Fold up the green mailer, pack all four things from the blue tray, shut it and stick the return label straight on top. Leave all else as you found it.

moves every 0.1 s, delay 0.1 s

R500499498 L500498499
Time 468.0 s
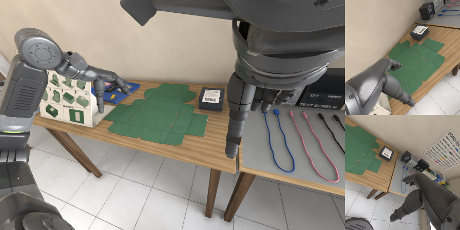C539 R524543292500600500554500584096t515488623i521606624m504606625r487607622l472604602e584517250 L444563352499600499446499416096t515512623i521394624m504394625r487393622l472396602e384567298 E533529

R500497498 L500496498
R500491498e497493498 L500491498e500495499
R500484497501500500500e497486496 L500484497501500500500e499488498
R499478496e496481495 L499477497e497479495
R499474496e495480495 L500473497e496472494
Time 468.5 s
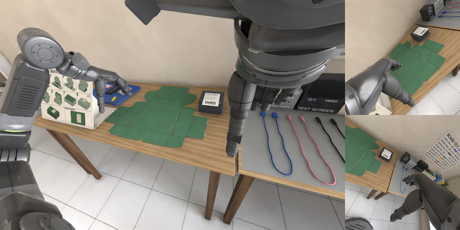C538 R525544294500600501554499584096t515488623i521606624m504606625r487607622l472604602e585518251 L446563354499600500446499416096t515512623i521394624m504394625r487393622l472396602e386568300 E533529

R500469498e494478495 L500469498e495464493
R501471499e495478495 L501470499e494465493
R501475500e496479496 L501474499e495468493
R501476499e496479496 L501475499e495469493
R501476499e496479496 L501475500e495469492
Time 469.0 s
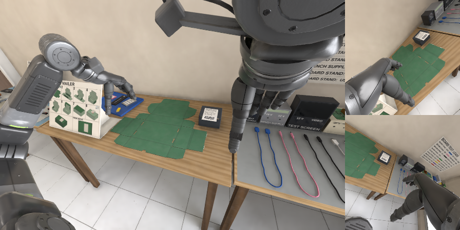C535 R530545302500600501554499584096t515488623i521606624m504606625r487607622l472604602e588522256 L451565362499600500446499416096t515512623i521394624m504394625r487393622l472396602e388564305 E533529

R501475499e496479496 L501474500e494466492
R501477499e496480497 L501476499e495469493
R501476500e496480497 L501476499e495468493
R501478500e496481498 L502478500e495470493
R501478500e496481498 L502478500e495468493
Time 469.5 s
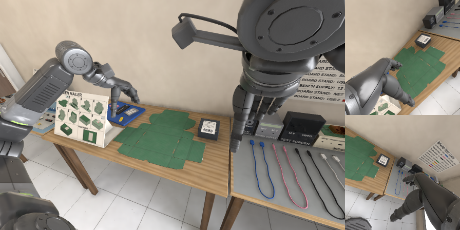C533 R534547307500600501554499584096t515488623i521606624m504606625r487607622l472604602e591525259 L455566367499600500446499416096t515512623i521394624m504394625r487393622l472396602e389560307 E533529

R501478499e497481498 L501477500e495466492
R502477499e497480498 L501476500e495464492
R502478499e497480498 L502477500e496463492
R502480500e497482499 L502479500e497466493
R501484500e498484500 L502483500e497474495
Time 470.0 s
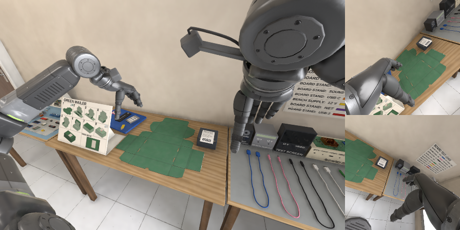C531 R537548311500600501554499584096t515488623i521606624m504606625r487607622l472604602e593528262 L458568371499600500446499416096t515512623i521394624m504394625r487393622l472396602e389553307 E533529

R501489500e499487500 L501488500500500500500e499485499
R501495500
R501499500499500500500 L502499500
hold
hold
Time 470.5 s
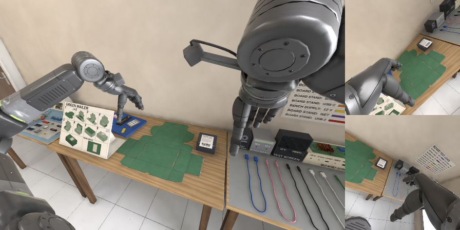C530 R537550313500600500554500584096t515488623i521606624m504606625r487607622l472604602e593529263 L459570373499600499446499416096t515512623i521394624m504394625r487393622l472396602e390553307 E533529

hold
hold
B501502501
B503507502
B506514505
B510522507
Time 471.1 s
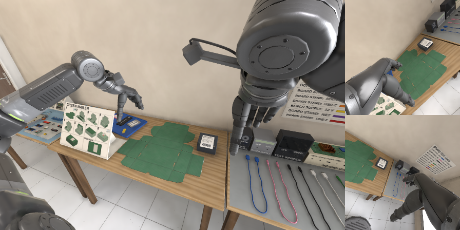C530 R537550313500600500554500584096t515488623i521606624m504606625r487607622l472604602e592529264 L458570373499600500446499416096t515512623i521394624m504394625r487393622l472396602e389553308 E533529

B514529510
B517536512
B519542514
B521548516
B523551518
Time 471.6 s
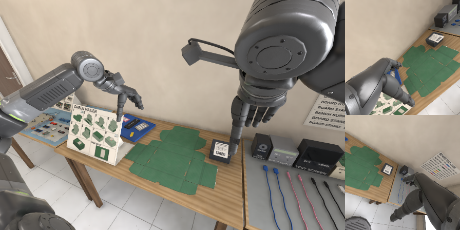C530 R537550313500600500554500584096t515488623i521606624m504606625r487607622l472604602e592529263 L458570373499600500446499416096t515512623i521394624m504394625r487393622l472396602e389553307 E533529

B525555519
B525557519
B526559520
B526558520
B526558520
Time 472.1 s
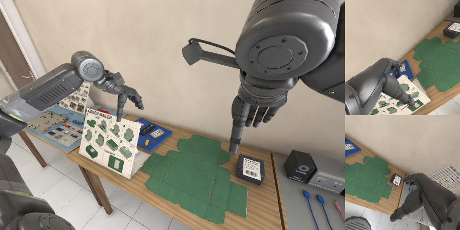C531 R537550313500600500554500584096t515488623i521606624m504606625r487607622l472604602e595529259 L459570373499600499446499416096t515512623i521394624m504394625r487393622l472396602e392553305 E533529

R502499498 B525556519
B524553518
B523549516
B520545515
B517538513
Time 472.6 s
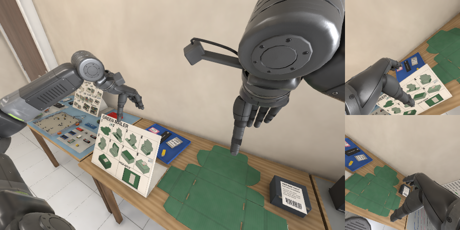C531 R538550312500600500554500584096t515488623i521606624m504606625r487607622l472604602e595529259 L459570372499600499446499416096t515512623i521394624m504394625r487393622l472396602e391553304 E533529

B515532511
B512525509
B508518506
B505511503
hold
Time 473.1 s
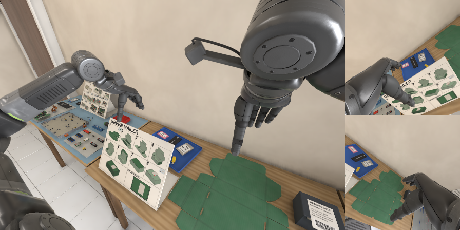C531 R538550312500600500554500584096t515488623i521606624m504606625r487607622l472604602e594529261 L459570372499600499446499416096t515512623i521394624m504394625r487393622l472396602e390552306 E533529

hold
hold
hold
hold
hold
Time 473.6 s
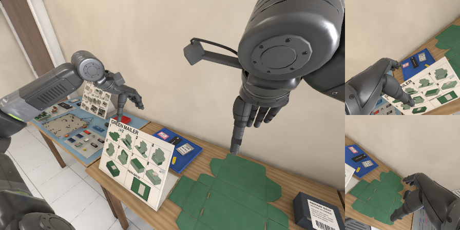C530 R537550313500600500554500584096t515488623i521606624m504606625r487607622l472604602e593529263 L459570373499600500446499416096t515512623i521394624m504394625r487393622l472396602e389553307 E533529

hold
hold
hold
E495504
E473521
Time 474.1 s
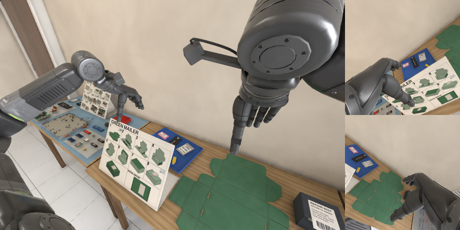C531 R537550313500600500554500584096t515488623i521606624m504606625r487607622l472604602e593529263 L458570373499600500446499416096t515512623i521394624m504394625r487393622l472396602e389553307 E533529

E441546
E409571
E390585
R501499499 E390586
E411570
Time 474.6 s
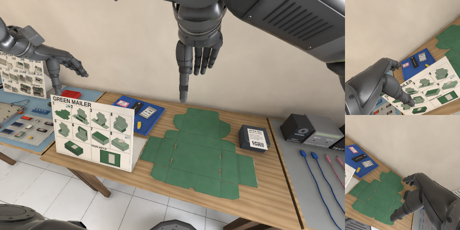C550 R498543323500600500514500599096t515488623i521606624m504606625r487607622l472604602e570522301 L401563344499600499486499401096t515512623i521394624m504394625r487393622l472396602e366546255 E508549

E444544
hold
hold
hold
hold
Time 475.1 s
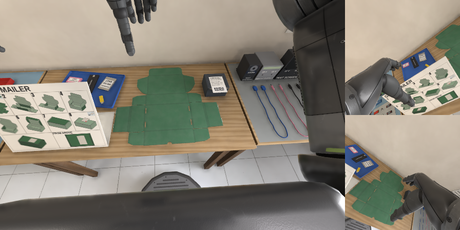C559 R480540322500600500494500600096t515488623i521606624m504606625r487607622l472604602e555519315 L381560324499600499506499400096t515512623i521394624m504394625r487393622l472396602e364543230 E497558

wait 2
L496509509495500500500t500497501i500503501m500503500r500503500l500502501
L490519518491500499500t500492501i500508501m500509500r500509500l500506503
L487525525488500500500t500488501i500511501m500512500r500512500l500508504
L486530529487500499500t500488500i500512500m500512500r500512500
L486533530487500499500t500489500i500511500m500512500r500512500l501505502
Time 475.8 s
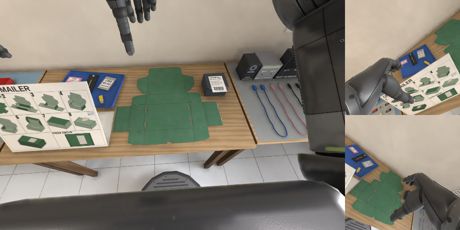C559 R480540322500600500494500600096t515488623i521606624m504606625r487607622l472604602e555519315 L377568331500599486505486401082t515502625i521405626m504404625r488404622l472402606e369522238 E497558

L488537524490500499500t500488500i500511500m500512500r500512500l501507503
L493537515494500500500t500487500i500511500m500512500r500512500l500512503
L497534504t500495500i500501500m500501500r500505500l500510502
L500529497t501484498i500507499m500503499r500504500l500509500
L501524493t500498500i500504500m500504500r500503500l500501500
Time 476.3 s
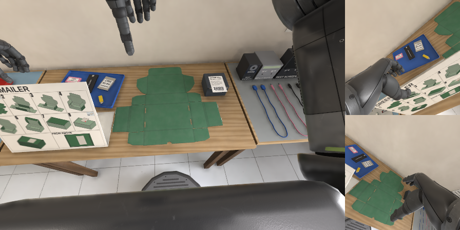C559 R480540322500600500494500600096t515488623i521606624m504606625r487607622l472604602e555519314 L373586338501596473505473404054t515486624i521418626m504418625r488419622l472416610e371521249 E497558

L502518492t500494500i500505500m500504500l500503500
L502516493t501484497i500511499m500508499
L502513494500500500500t500503500i500501500m500501500
L501508496i500497500
L501502498
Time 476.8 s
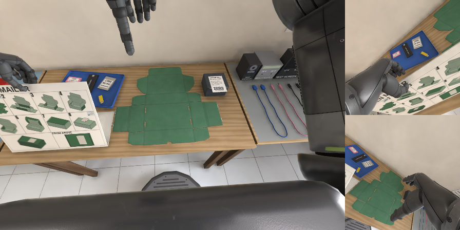C559 R480540322500600500494500600096t515488623i521606624m504606625r487607622l472604602e555519315 L373595336501596473505473404040t516479624i521425625m504424625r488422622l472420609e370524248 E497558

hold
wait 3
L501498499
L502497499
hold
hold
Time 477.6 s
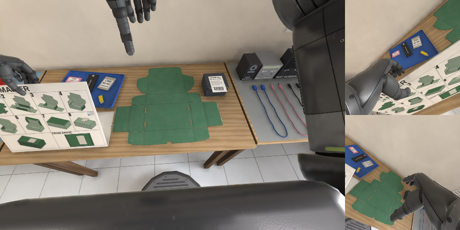C559 R480540322500600500494500600096t515488623i521606624m504606625r487607622l472604602e555519315 L373595336501596473505473404046t515484624i521423625m504423625r488422622l472420609e370524247 E497558

hold
Lt500496500i500503500m500503500r500503500l500502500
Lt500495500i500505500m500505500r500505500l500504500
Lt500495500r500505500
Lt500496500i500505500m500505500r500505500l500504500
Lt500496500i500504500m500505500r500505500l500504500
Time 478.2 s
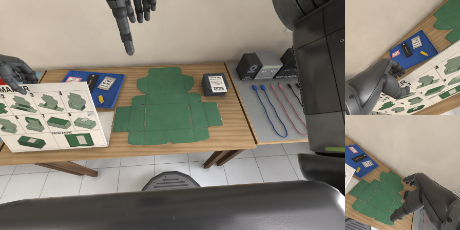C559 R480540322500600500494500600096t515488623i521606624m504606625r487607622l472604602e555519315 L373595336501596473505473404034t515478624i521429625m504429625r488429622l472425609e370524248 E497558

Li500505500m500505500r500505500l500504500
Lt500497500i500504500m500505500r500505500l500505500
Lt499496500i500504500m500505500r500505500l500505500
Li500505500m500505500r500505500l500505500
Lt500496500i500505500m500505500r500505500l500505500
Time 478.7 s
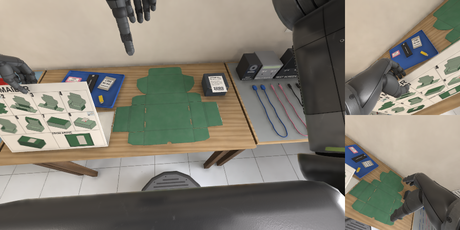C559 R480540322500600500494500600096t515488623i521606624m504606625r487607622l472604602e555519315 L373595336501596473505473404022t515473624i521435625m504436625r488436622l472432609e370524248 E497558

Lt500496500i500505500m500505500r500505500l500506500
Lt500496500i500505500m500505500r500505500l500506500
Lt500496500i500505500m500505500r500505500l500506500
Lt500496500i500505500m500505500r500505500l500506500
Lt500496500i500505500m500505500r500505500l501506500
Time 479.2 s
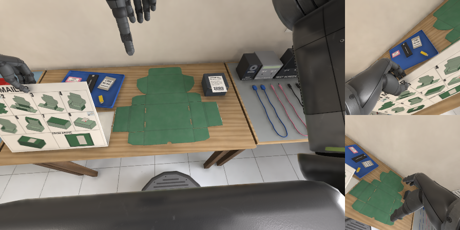C559 R480540322500600500494500600096t515488623i521606624m504606625r487607622l472604602e555519315 L373595336501596473505473404009t515467624i521443625m504444625r488444622l472441610e370524248 E497558

Lt500495500i500505500m500505500r500505500l501506500
Lt500495500i500505500m500504500
Lt500499500i500502500m500501500r500503500l500503500
Lt501488496i499506497m500502498r500505500l500502499
Lt503477490i499511494m500505496r501504498l501503499
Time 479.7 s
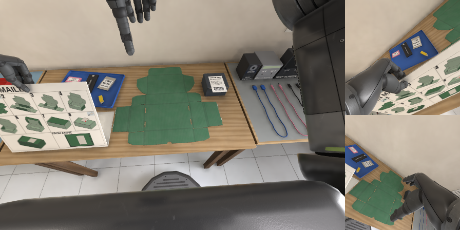C559 R480540322500600500494500600096t515488623i521606624m504606625r487607622l472604602e555519315 L373595336501596473505473404000t515464624i520449625m504449625r487449623l472447610e370524248 E497558

Lt504470486i499514493m500507496r501506497l501503499
L501498499i499513494r501506497
Lt503472487i499514494m501507497r501505497
Lr501506497
Ll501503499
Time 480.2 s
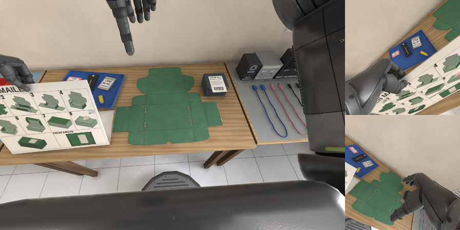C559 R480540322500600500494500600096t515488623i521606624m504606625r487607622l472604602e555519315 L373595335501596473505473404000t517462624i527450625m504450624r488450622l473448609e370524248 E497558

Li493514493r501504498
L499498497500498501500
L496497494500496501500
L491497490500493500500
L486497487500490500500
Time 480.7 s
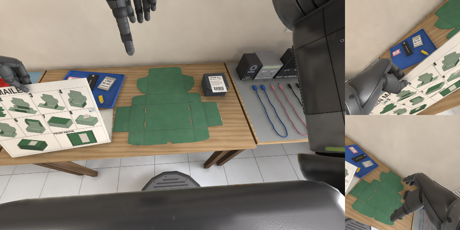C559 R480540322500600500494500600096t515488623i521606624m504606625r487607622l472604602e555519315 L370595333503596473511473404000t516462624i518449625m504450625r488450622l472449609e369525245 E497558

L482498484500486500500
L482497481500484501500
L482497479501484501500
L483497478500484501500e495514476
L484498478500484501500t501473487m501507496e497509479
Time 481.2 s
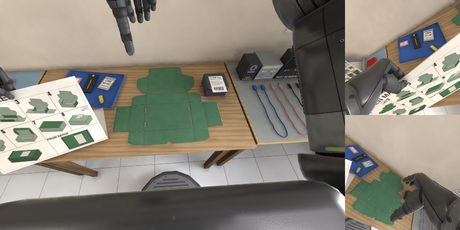C559 R480540322500600500494500600096t515488623i521606624m504606625r487607622l472604602e555519315 L362595324509596475533473409000t516462624i518449625m504450625r488450622l472449609e366532235 E497558

L484498479500484501500e500500482
L484497480500484501500e503490485
L483497481499484501500
L488496486500488500500
L495497493500493500500
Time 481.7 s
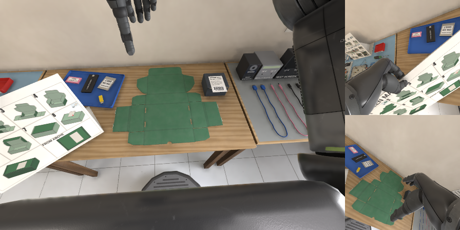C559 R480540322500600500494500600096t515488623i521606624m504606625r487607622l472604602e555519315 L354594315515596478555473421000t516461623i518449625m505450625r488450621l472449609e367528228 E497558

L499498498
hold
hold
L491498490500494501500
L480497481500487501500
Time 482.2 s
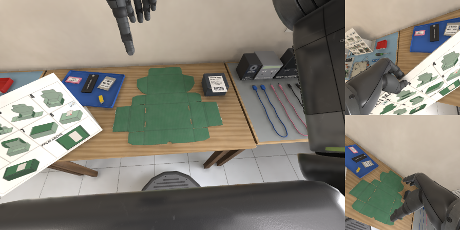C559 R480540322500600500494500600096t515488623i521606624m504606625r487607622l472604602e555519315 L352594314516596478558473423000t516461623i518449625m505450625r488450621l472449609e368526226 E497558

L473497480500483500500t500474488i501516492
L472497485500482500500
L473498489500483501500
L474498492499483501500
L475499494499483500500i498516493r500502499
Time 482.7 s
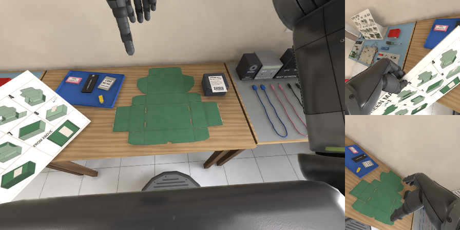C559 R480540322500600500494500600096t515488623i521606624m504606625r487607622l472604602e555519315 L338594307521596484578473444000t516461623i522448625m505450625r488451621l473450609e369523225 E497558

L477499496500483500500
L478499498500483501500
L479498500500483501500t500475489i503519491m500508496r500503498
L480498500500483501500e497506512
L482498498500483500500e498504511
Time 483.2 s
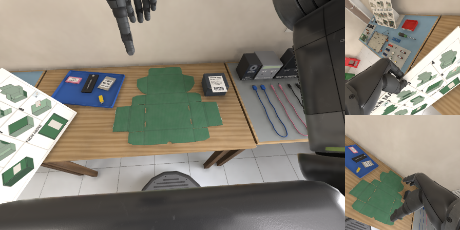C559 R480540322500600500494500600096t515488623i521606624m504606625r487607622l472604602e555519315 L327595306525596491591473469000t515461624i519449625m505450625r487450621l473450609e368526229 E497558

L483497495500483501500i500517492r501503499
L485498493500483501500
L488499492500484501500t500474488i499515492
L491501493500486500500i497513494
L495501496500491500500
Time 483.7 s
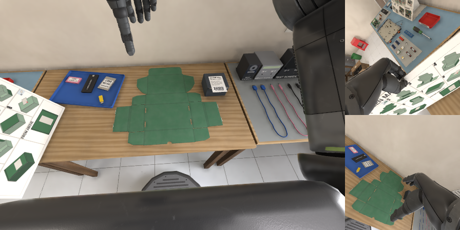C559 R480540322500600500494500600096t515488623i521606624m504606625r487607622l472604602e555519315 L319595303527596498596473495000t516462624i522449625m505450625r488450621l473449609e367527232 E497558

L499500498
Li499516492
hold
hold
Lt500475488i501517491l501502499
R504502500500499500500t500502501i500498501m500497500r500497500l500498501 Lt500481492i501514494m500506497r500502499l501501500
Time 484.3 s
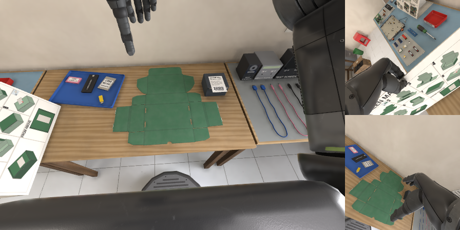C559 R480540322500600500494500600096t515488623i521606624m504606625r487607622l472604602e555519315 L319595303527596499596473498000t515461624i519449625m505450625r488450621l473450609e367527232 E497558

R520513502501496500500t500508501i500492501m500492500r500492500l500494503e526499499 Lt500493498i501505498m500502499r500501500
R537525505502492501500t500511501i500489501m500488500r500488500l500492504e554498496 Lt500501500i500499500m500499500r500499500l500499500
R549533505502489501500t500512500i500487500m500488500r500488500e570500491 Lt500501500i500498500m500498500r500498500l500498500
R551535504502488501500t500505501i500499500m500499500r500495500l501496502e567512490 L502497500t500501500i499498500m500498500r500498500
R548536503501488501500t500517501i500493501m500496500r500496500l501495502e561526490 L498490500t500502500i499498500m500498500r500497500l500497500
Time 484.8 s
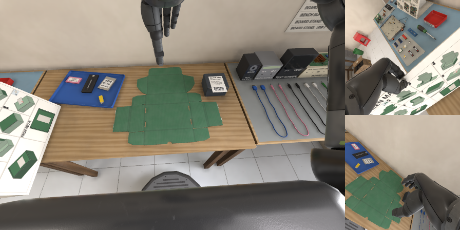C559 R496552324499600503481497598076t515501624i521592626m504593625r488593622l472596607e580521312 L319595303527596499596473498002t515463624i518446625m505447625r487448622l473448609e367527232 E497558

R547536503501488501500t500503500i500497500m500496500l500499501 L494479501t500506500i500494500m500493500r500493500l500493500
R546535503502489500500t500510500i500494500m500496500l500497501 L494470501t500511500i501486500m500488500r500487500l500484500
R547534503502489500500t500495499i500502499r500499500 L497465501500501500500t500515500i501484499m500481499r500484500l500481500
R546535504502489501500i500501500m500499500 L506465501500505501500t500517501i502481500r500483500l500481500
R546537505502488501500 L515469502501510503500m500486500l500486500e506484490
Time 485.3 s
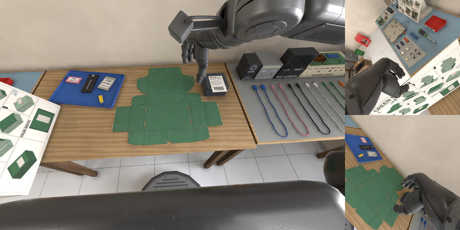C559 R519570326497600506462494592068t515507625i521590625m504590625r488590622l473589609e609539301 L317581303526596499596474496036t515479624i519427625m505428625r487430622l472427609e368523233 E497558

R545540507502487501500 L528481504502517505500r500490500
R543542510501486501500t500499500 L539492506503523507500i501498500l500496500
R539544513501486501500 L545499508504527507500
R537544515502486501500 L547500509504528507500
R538545515502486501500 L548500510504528507500
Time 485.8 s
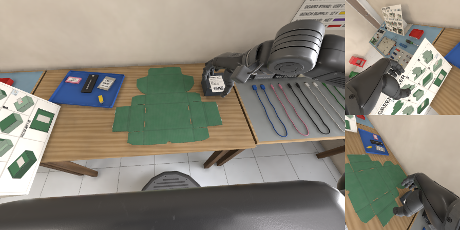C559 R540593332494600507439490579070t515504624i521589626m504589625r488590622l473588609e629554278 L336577307513599496588487454050t515486625i521420625m505421625r487420622l472418609e371519221 E497558

R539544515502486502500 L548501509503528508500
R538544515502486502500 L548501509504528507500e506494483
R535544515502486501500 L548504509504528506500
R526547518501486501500 L546509510503528505500
R517551522501487501500 L545516512503529503500
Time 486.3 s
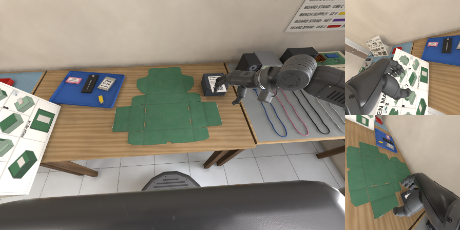C559 R556614338490599508424487564070t515504624i521589626m504589625r488590622l473588609e634558266 L357579312500600499560499420050t515486625i521420625m505421625r487420622l472418609e373517214 E497558

R511553526501488501500 L542520514503529500500
R510549526501489500500 L542522515502529499500
R507531517501493500500 L542523515502529500500
R503512507 L543523515503529500500
L544523514503529500500
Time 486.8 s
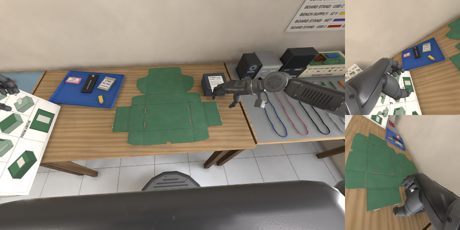C559 R560633347487599507416486552070t515504624i521589626m504589625r488590622l473588609e630566273 L379590318499600503514503401050t515486625i521420625m505421625r487420622l472418609e369526216 E497558

L544524514503529500500
L542525515502529500500
L541526516502528500500
L540529518502526499500
L540533519502524499500
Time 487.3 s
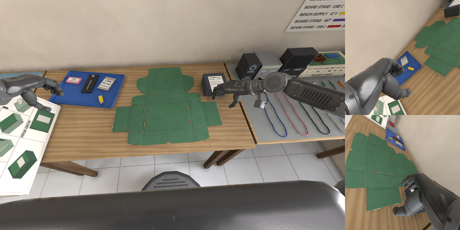C559 R560633347488599507416486552070t515504624i521589626m504589625r488590622l473588609e630566273 L401603326502600507466507406050t515486625i521420625m505421625r487420622l472418609e363543228 E497558

L538536519502522499500
L538538519502521499500
L537539518502520499500
L538539518502520499500
L539541517502520499500
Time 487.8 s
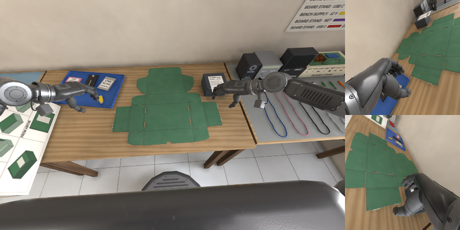C559 R560633347488599507416486552070t515504624i521589626m504589625r488590622l473588609e630566273 L420622335507599508434510425050t515486625i521420625m505421625r487420622l472418609e366571244 E497558

L537539515502518499500
L524525509502512499500
L510509504
hold
hold
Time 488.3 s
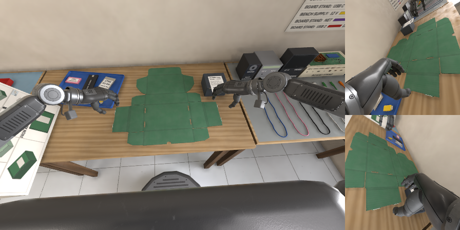C559 R560633347488599507416486552070t515504624i521589626m504589625r488590622l473588609e629566273 L431633340510599509422513438050t515486625i521420625m505421625r487420622l472418609e372583252 E497558

hold
hold
hold
L498500500
hold
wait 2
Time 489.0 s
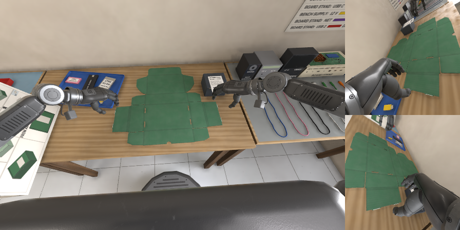C559 R560633347488599507416486552070t515504624i521589626m504589625r488590622l473588609e629566273 L430633340509599509422513438050t515486625i521420625m505421625r487420622l472418609e372583252 E497558

hold
Lt500503500i499496501m500505498r500501500
Lt500511501i498488502m500518489r500515494l501507500
Lt500519500i496480500m501530471r501534477l504525492
Lt500521498i495481498m501529458r502536458l506540473
Lt501515497i497487497m502514465r504520456l506533456
Lt500508498m501505480r502506470l504515463
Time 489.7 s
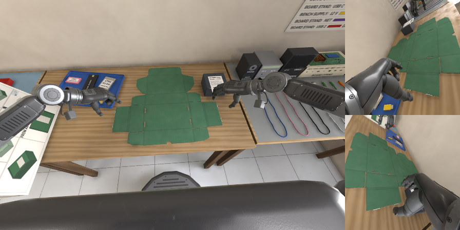C559 R560633347488599507416486552070t515504624i521589626m504589625r488590622l473588609e629566273 L430633340509599509422513438066t515507624i516398625m506455588r490458588l476455591e372583252 E497558

Lm500501492r500501487l501501481
Ll501500495
Lr500500498l501499496
Rt500498500i499503500m500495499r500498500 Ll500499497
Rt500493500i497508500m500478491r500484497l500497501
